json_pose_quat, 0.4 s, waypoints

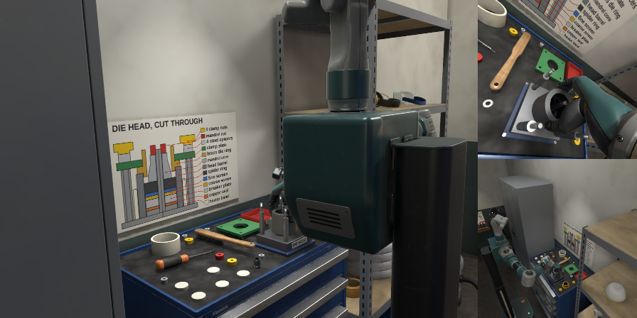R 461 -331 101, -1 -2 -100, 98 -21 0, 67, tips 15 7 125, 24 88 126, 6 90 126, -10 44 56, -22 42 51. Base. Camera -296 634 496, 69 -70 -16, -72 -70 -4
{"arm": {"position": [0.461, -0.331, 0.101], "rotation": [0.006, 0.778, 0.628, -0.012], "gripper": 0.067, "thumb": [0.015, 0.007, 0.125], "index": [0.024, 0.088, 0.126], "middle": [0.006, 0.090, 0.126], "ring": [-0.010, 0.044, 0.056], "little": [-0.022, 0.042, 0.051]}, "base": [0.000, 0.000, 0.000]}

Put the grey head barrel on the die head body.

{"arm": {"position": [0.461, -0.331, 0.096], "rotation": [0.007, 0.778, 0.628, -0.012], "gripper": 0.054, "thumb": [0.017, 0.048, 0.116], "index": [0.021, 0.066, 0.123], "middle": [0.007, 0.067, 0.122], "ring": [-0.010, 0.043, 0.056], "little": [-0.022, 0.042, 0.050]}}
